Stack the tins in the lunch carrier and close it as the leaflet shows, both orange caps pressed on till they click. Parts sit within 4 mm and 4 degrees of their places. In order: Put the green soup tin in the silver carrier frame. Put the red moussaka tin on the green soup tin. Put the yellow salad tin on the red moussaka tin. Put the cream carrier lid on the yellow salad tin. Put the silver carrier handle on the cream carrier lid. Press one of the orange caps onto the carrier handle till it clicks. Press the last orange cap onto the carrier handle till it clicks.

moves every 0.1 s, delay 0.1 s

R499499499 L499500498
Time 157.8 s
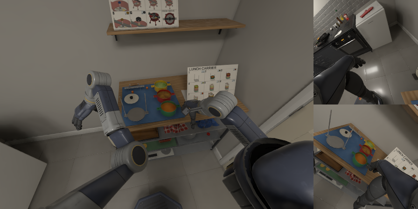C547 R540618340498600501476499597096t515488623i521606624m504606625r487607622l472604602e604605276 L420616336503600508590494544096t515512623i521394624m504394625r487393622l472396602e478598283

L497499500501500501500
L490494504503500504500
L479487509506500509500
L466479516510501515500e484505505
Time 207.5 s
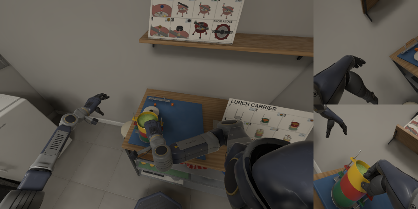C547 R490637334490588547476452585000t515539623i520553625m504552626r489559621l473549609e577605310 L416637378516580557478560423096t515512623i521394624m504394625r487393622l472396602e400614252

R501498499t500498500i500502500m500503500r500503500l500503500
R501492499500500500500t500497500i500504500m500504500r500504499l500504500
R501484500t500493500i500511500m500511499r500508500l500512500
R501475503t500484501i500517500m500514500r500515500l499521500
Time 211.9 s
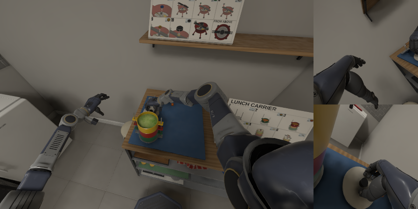C546 R490669395489599505409488541038t516521624i520574626m504574626r487574621l473576610e552575331 L416637378516580558478560423096t515512623i521394624m504394625r487393622l472396602e400614252

Rt499504500i501495500m500495500r500496500l500497500
Ri501494500m500494500r500495500
Ri500494500m500494500r500495500l500496500
Rt500504500i500494500m500494500r500495500l500496500
Rt500504500i500494500m500494500r500495500l500496500
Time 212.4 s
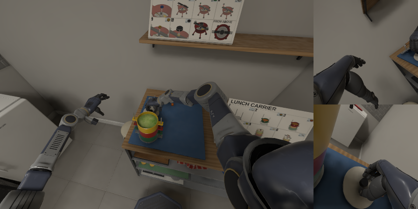C546 R490669394490599505409489541032t515522624i521569626m504569626r487570621l473573610e552575331 L416637378516580557478560423096t515512623i521394624m504394625r487393622l472396602e400614252

Rt500504500i500494500m500494500r500495500l500496500
Rt500505500i500499499r500495500l500495500
Rt500505500m500500499r500495500l500495500
Rt500505500r500495500l500495500
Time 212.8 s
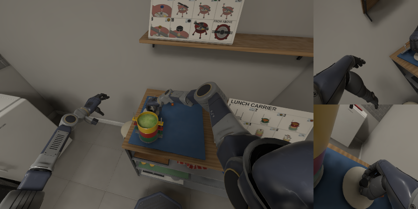C547 R489669394490599505409489541023t515525624i521564626m504563626r487563622l473567610e552575331 L416637378516580557478560423096t515512623i521394624m504394625r487393622l472396602e400614252

Rt500504499i500497500m500496499r500495500l500493500
R500501498t501510497i499493498m500493498
R499498498t501517495i499489497m500491497
R500493498t502519494i499488496
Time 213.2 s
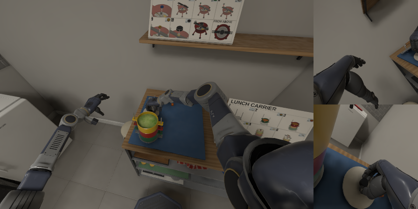C547 R489669394490599505409489541021t515527624i521564625m504563626r487557622l473560610e552575331 L416637378516580557478560423096t515512623i521394624m504394625r487393622l472396602e400614252

R500483499t502519494e507492501
R501476499e512488500 L501498498
R501477498e509489501
R501482498e505492501
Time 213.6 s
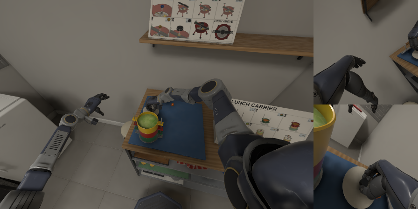C547 R489663394489599505409488541019t516528624i521563625m503562626r487556622l473559610e556571330 L416637378516580557478560423096t515512623i521394624m504394625r487393622l472396602e400614251

R500490499e502498500
Re499502500
hold
R501498499
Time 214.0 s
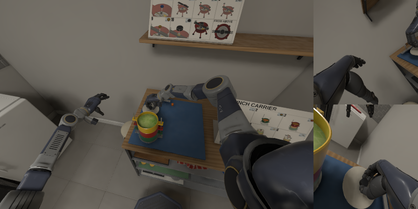C547 R489658394489599505409488541019t516528624i521563625m503562626r487556622l473559610e558568331 L416636378516580557478560423096t515512623i521394624m504394625r487393622l472396602e400614252

hold
Rt500518495
hold
R501498498
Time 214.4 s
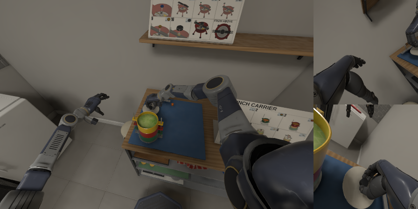C547 R489658394489599505409488541019t516528624i521563625m503562626r487556622l473559610e558568331 L416636378516580557478560423096t515512623i521394624m504394625r487393622l472396602e400613252

hold
hold
hold
hold
Re504511498
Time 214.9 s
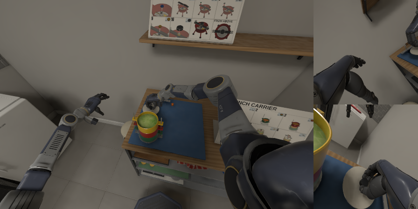C547 R490658394489599505409488541019t515528624i521563625m503562626r487556622l473559610e558568331 L416636378516580557478560423096t515512623i521394624m504394625r487393622l472396602e400613252

Re506516498
Re506516497
Re506516496
Re505517496
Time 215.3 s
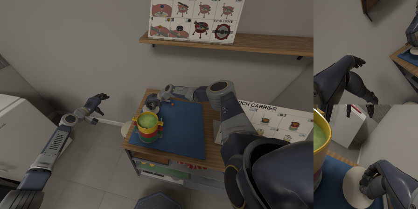C547 R490658394489599505409488541019t515528624i521563625m503562626r487556622l473559610e561572330 L416637378516580557478560423096t515512623i521394624m504394625r487393622l472396602e400614252

Re503516496
Re502517496
Re502518495
Re500518496
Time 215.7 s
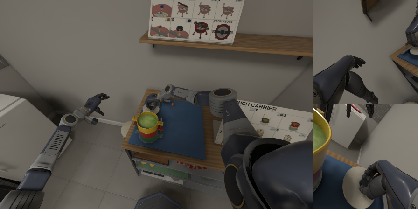C547 R490658394489599505409488541019t515528624i521563625m503562626r487556622l473559610e564579327 L416637378516580557478560423096t515512623i521394624m504394625r487393622l472396602e400614252

Re499518495
Re498519494
Re497519494
Re496518494
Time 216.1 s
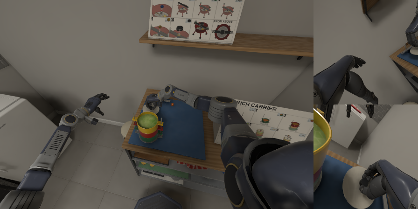C547 R490658394489599505409488541019t515528624i521563625m503562626r487556622l473559610e565587325 L416637378516580557478560423096t515512623i521394624m504394625r487393622l472396602e400614252

Re494518494
Re493518493
R500499499e491518493
Re490517493
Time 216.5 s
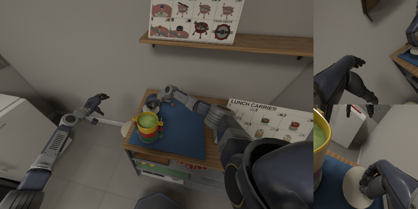C547 R490658394489599505409488541019t515528624i521563625m503562626r487556622l473559610e564595321 L416637378516580557478560423096t515512623i521394624m504394625r487393622l472396602e400614252

Re489516493
Re488515493
Re487514494
Re486513494
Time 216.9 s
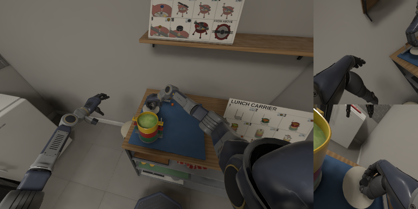C547 R490658394489599505409488541019t515528624i521563625m503562626r487556622l473559610e561602318 L416637378516580557478560423096t515512623i521394624m504394625r487393622l472396602e400614252

Re485512494
Re485510494
Re484509494
Re483508495
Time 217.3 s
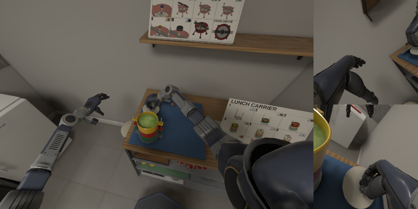C547 R490658394489599505409488541019t515528624i521563625m503562626r487556622l473559610e555608315 L416637378516580557478560423096t515512623i521394624m504394625r487393622l472396602e400614252

Re483507495
Re482506495
R501498499e482504496
R501492499e489502499
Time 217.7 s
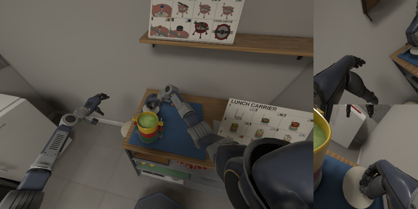C547 R490658394489599505409488541019t515528624i521563625m503562626r487556622l473559610e548612312 L416637378516580557478560423096t515512623i521394624m504394625r487393622l472396602e400614252

R501484498e497499501
R502470497
R503459494
R502453488
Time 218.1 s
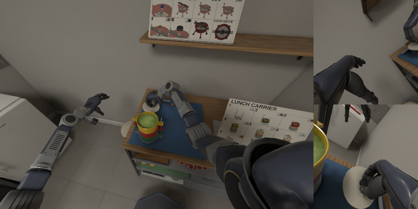C547 R490651393489599505409488541019t515528624i521563625m503562626r487556622l473559610e546613311 L416637378516580557478560423096t515512623i521394624m504394625r487393622l472396602e400614252

R501451483
R500452478
R499454474500500499500
R499459469
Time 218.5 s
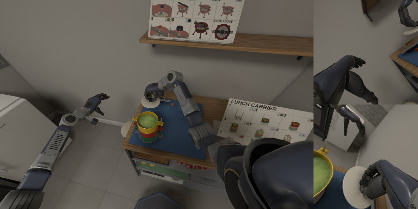C547 R490631387489599505409488541019t515528624i521563625m503562626r487556622l473559610e549613311 L416637378516580557478560423096t515512623i521394624m504394625r487393622l472396602e400614252

R499462464
R497469458499500499500
R496477453
R495488450e496514485
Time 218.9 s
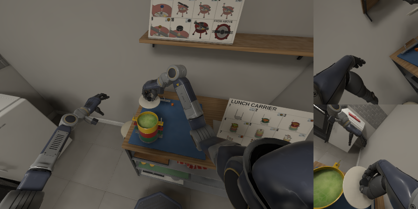C547 R489613369491599506409489541019t515528624i521563625m503562626r487556622l473559610e551614309 L416637378516580557478560423096t515512623i521394624m504394625r487393622l472396602e400614252

R494497450500499499500
R494514459
R496530472
R499531485499500500500
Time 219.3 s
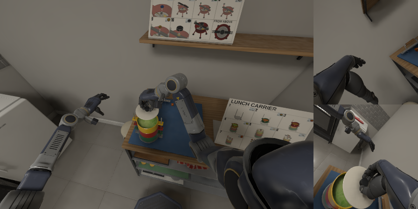C546 R487616351492599506409490541019t515528624i521563625m503562626r487556622l473559610e550622301 L416637378516580557478560423096t515512623i521394624m504394625r487393622l472396602e400614252

R500523494
R500513499
hold
R501500499
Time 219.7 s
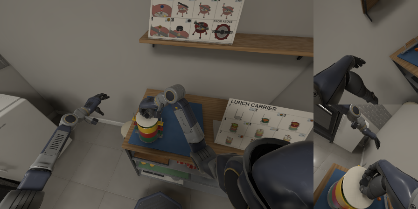C547 R487625349492600506409490541019t515528624i521563625m503562626r487556622l473559610e550627292 L416637378516580557478560423096t515512623i521394624m504394625r487393622l472396602e400614252

hold
hold
R501503499499500500500
R501508499
R501510499499500499500
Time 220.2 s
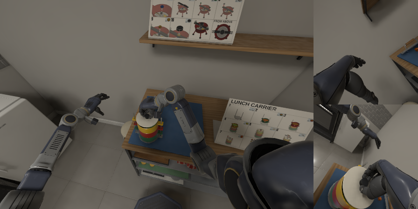C547 R487626348492600505409491541019t515528624i521563625m503562626r487556622l473559610e550627292 L416637378516580557478560423096t515512623i521394624m504394625r487393622l472396602e400614252

R501510499
R501507499
R501502499
hold
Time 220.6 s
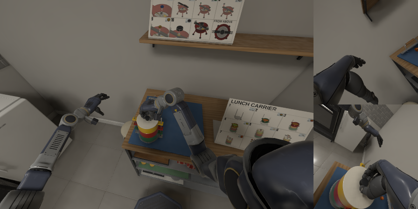C547 R487630348493600504409492541019t515528624i521563625m503562625r487556622l473559610e551628290 L416637378516580557478560423096t515512623i521394624m504394625r487393622l472396602e400614252

hold
Rt500512497i500493498m501496499
R501499498t500502500i500499500m500499500
Rt500499500i500501500m500501500r500501500l500501500
R501498499t500498500i500503500m500503500r500503500l500503500
R501493499t500497500i500504500m500504500r500505500l500505500
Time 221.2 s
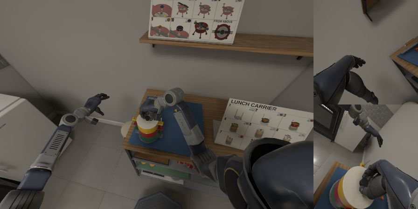C547 R487629348493600504409492541022t514526625i521564625m503563626r487557622l473559610e551628289 L416637378516580557478560423096t515512623i521394624m504394625r487393622l472396602e400614252

R500487500501500501500t500495500i500506500m500508500r500509500l501507500
R501485502503499504500t500495500i500506500m500507499r500512500l499513500
R501487503505499507500t501497500i500504500l499511500
R501490506507499510500m501502500r500506500
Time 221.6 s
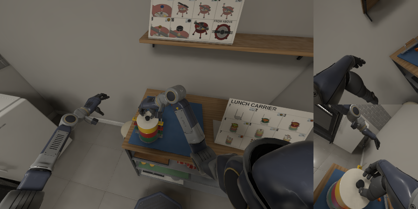C547 R487624349489599507409487540035t514522624i521571625m503571625r487568622l473570610e551628291 L416637378516580557478560423096t515512623i521394624m504394625r487393622l472396602e400614252

R499492509509499512500r500503500
R498494512510500513500
R497494515510500513500t500501500
R495495519510500513500
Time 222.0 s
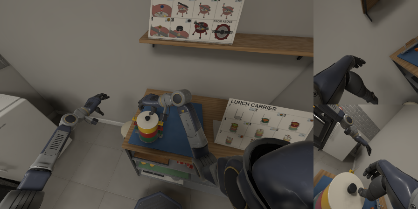C546 R485621355471594520413466536036t515521624i521572625m504572626r487573622l472575610e551630286 L416637378516580557478560423096t515512623i521394624m504394625r487393622l472396602e400614252

R494496522510501513500
R494496524509503513500
R493496524509503514500
R493497524508504513500
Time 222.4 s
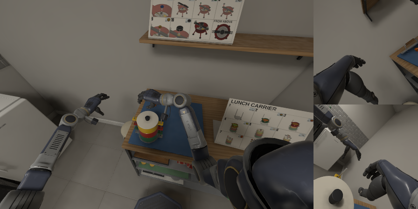C547 R482619366455583533423445531035t515522624i521572625m504572626r487573622l472575610e551631282 L416637378516580557478560423096t515512623i521394624m504394625r487393622l472396602e400614252

R494498522507504512500
R496498517505504509500
R499498511503503506500
R500498504
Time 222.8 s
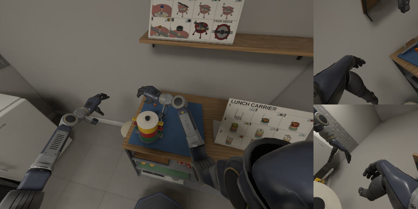C547 R479618375445571543434431530035t515522624i521572625m504572626r487573622l472575610e550632282 L416637378516580557478560423096t515512623i521394624m504394625r487393622l472396602e400614252

R500499500
R500499499500500501500
hold
hold
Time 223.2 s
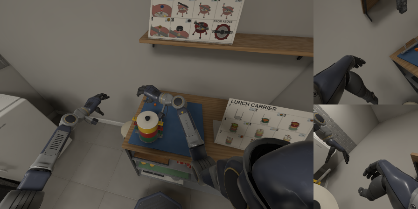C547 R479617376443570544436429530035t515522624i521572625m504572626r487573622l472575610e550632282 L416637378516580557478560423096t515512623i521394624m504394625r487393622l472396602e400614252

hold
R500498499
R497495502502500502500
R493490507503501505500
R491486512504502508500e501496510
R489483516505503510500e503495513
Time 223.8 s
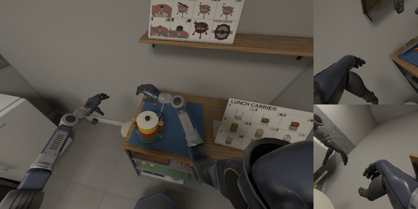C546 R477615378441567546439426529035t515522624i521572625m504572626r487573622l472575610e549631283 L416637378516580557478560423096t515512623i521394624m504394625r487393622l472396602e400614252

R489481521504505511500e501494515
R491481526504507513500e499492517
R494483530503510513500e499491518
R498488535500513512500e499489520
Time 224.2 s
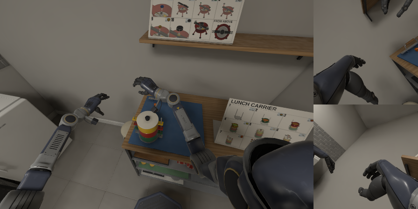C547 R472607388434553554454416527035t515522624i521572625m504572626r487573622l472575610e550628290 L416637378516580557478560423096t515512623i521394624m504394625r487393622l472396602e400614252

R503493540497516510500e498488522
R508502544495519508500e497487522
R514511544492521505500e497486522
R520521543488522501500e497484521
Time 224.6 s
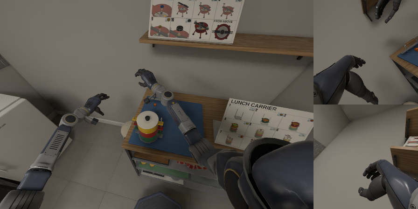C547 R473604406441546567475411539035t515522624i521572625m504572626r487573622l472575610e550623299 L416637378516580557478560423096t515512623i521394624m504394625r487393622l472396602e400614252

R524528539486523498500e496484520
R528535533484522495500e495484519
R530538526482521494500e495483518
R531539518481519492500
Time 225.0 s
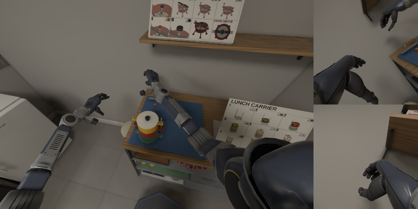C547 R484617424466561571490422562035t515522624i521572625m504572626r487573622l472575610e549616307 L416637378516580557478560423096t515512623i521394624m504394625r487393622l472396602e400614252

R530537510481517491500
R529533504482515492500
R525527500484512493500e497486512
R521521497487509494500e499487511
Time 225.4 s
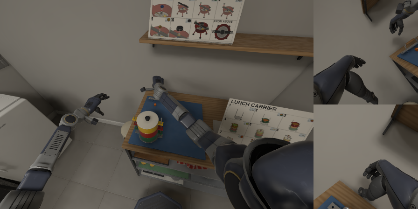C547 R498635429491582556502444583035t515522624i521572625m504572626r487573622l472575610e547611313 L416637378516580557478560423096t515512623i521394624m504394625r487393622l472396602e400614252

R517515496490506495500e498490508
R511510496493504496500e497493505
R505504497496502498500
hold
